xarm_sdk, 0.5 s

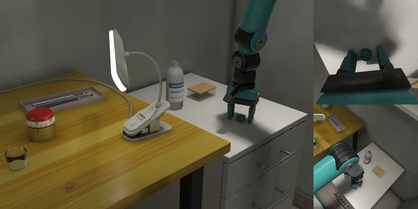R 630 -159 16, -1 0 -100, 93 38 -1, 54. Camera -65 829 588, 68 -61 -41, -67 -75 0
arm.set_servo_cartesian([629.8, -159.4, 16.2, -179.6, -0.3, 112.2])
arm.set_gripper_position(489)

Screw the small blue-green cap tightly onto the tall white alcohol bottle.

arm.set_servo_cartesian([629.5, -159.1, 13.8, -179.7, -0.2, 112.2])
arm.set_gripper_position(128)
